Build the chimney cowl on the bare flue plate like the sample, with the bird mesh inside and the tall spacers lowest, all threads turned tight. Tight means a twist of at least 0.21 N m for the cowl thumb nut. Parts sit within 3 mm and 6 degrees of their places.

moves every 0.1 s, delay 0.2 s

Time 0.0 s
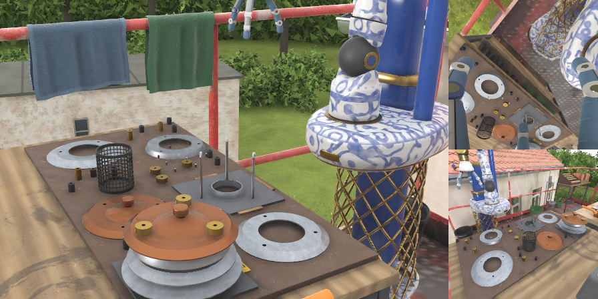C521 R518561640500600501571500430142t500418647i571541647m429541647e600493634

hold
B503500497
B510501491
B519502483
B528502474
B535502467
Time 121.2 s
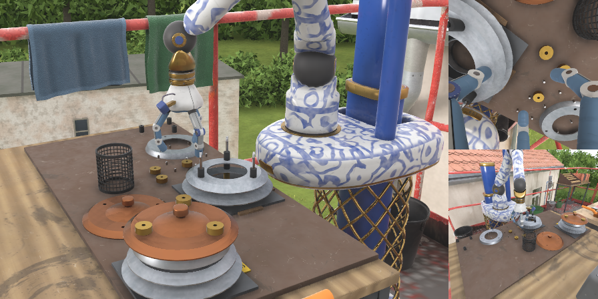C521 R475616554502600499444502583090t500442647i544526647m457525646e538503561

R491504519500515499500t500508500i490494488m504497494
R492504519501514499500t500511494i496498494m504498494
R491503519501514500500t500512490i497498495m503498495
R491504520500515500500t500511488
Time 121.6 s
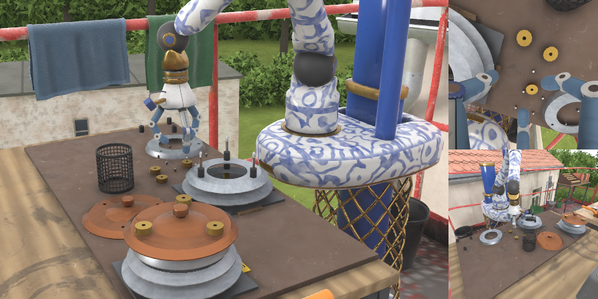C521 R471618564503600498467503594061t500454646i529517636m469518637e534504561

R492504520500515499500t500508495i496498497m503499498
R492504519501514499500t500498502i500500499m501500500
R491504519501514499500t500499500m500500501
R491504520500514499500t500502497i499500500m500499500
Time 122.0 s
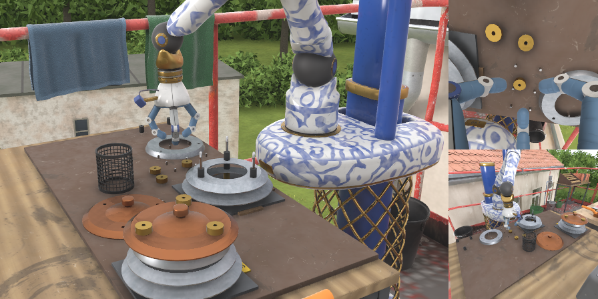C521 R467619573504600498489503599047t500467636i527515632m473516632e529506560

R491504520500514499500t500505497i495497498m505497497
R491504519501514499500t500501499i500500501m499500500
R491504519501515499500t500500499i502501501
R491504519501515499500m497502501
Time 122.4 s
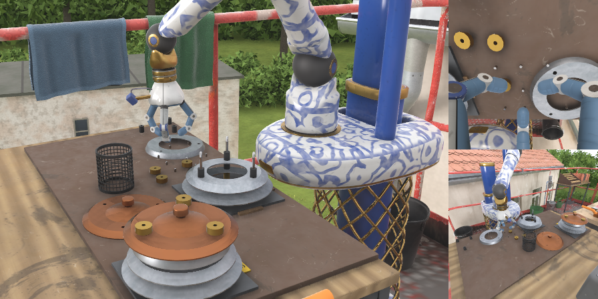C521 R463621582505600497511502599043t500468634i525514631m475514631e522510560

R492504519501514500500
R492504519501514500500t500500499
R491504520500514499500
R491504520500514499500e483512500
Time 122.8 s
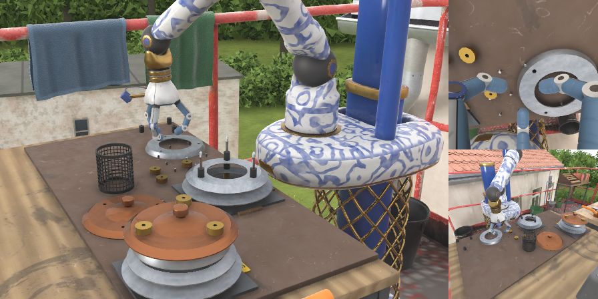C521 R460623589506600497531501595048t500468633i527516633m472516632e516513560

R491504519501515499500e485512500
R491504519501515499500e485511503
R491504520501514499500
R491504520501514499500
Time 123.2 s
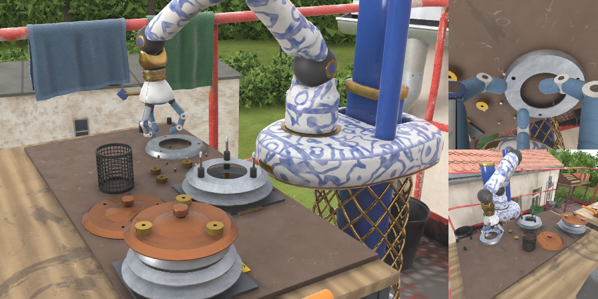C521 R455625599507600496554499584048t500468633i528516633m472516632e508518561

R492504519501514499500
R492504519501514499500
R491504519501514499500
R492505518501513499500
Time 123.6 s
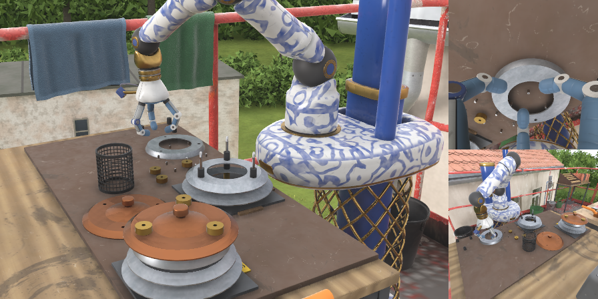C521 R452627608508600496571497570048t500468633i528516633m472516632e501523563

R495507512501509500500
R497510505501504500500
R499508502
hold
